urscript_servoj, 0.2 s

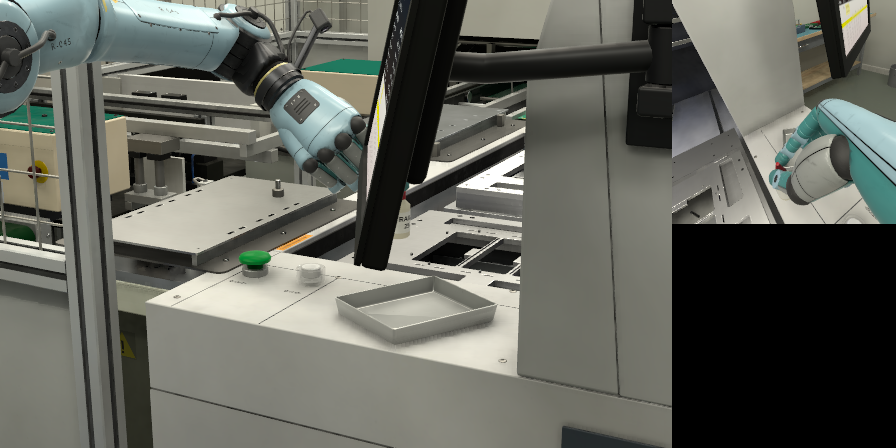R joints -91 -5 51 54 -54 88 160, 447 647 125, 50 48 -72, 68 -73 -1, 0, tips 18 43 147, 19 67 149, 8 53 75, -12 51 67, -26 50 61. Camera 1037 -522 442, -48 83 -27, 87 49 -1
servoj([-1.5884, -0.0837, 0.8945, 0.9439, -0.9426, 1.5378, 2.7903])
rq_move(255)
set_thumb([0.018, 0.043, 0.147])
set_index([0.019, 0.067, 0.149])
set_middle([0.008, 0.053, 0.075])
set_ring([-0.012, 0.051, 0.067])
set_little([-0.026, 0.050, 0.061])

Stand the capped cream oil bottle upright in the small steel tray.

servoj([-1.5169, -0.0255, 0.8775, 0.9047, -0.8996, 1.7201, 2.9257])
set_thumb([0.020, 0.054, 0.144])
set_index([0.021, 0.057, 0.146])
set_ring([-0.013, 0.051, 0.067])
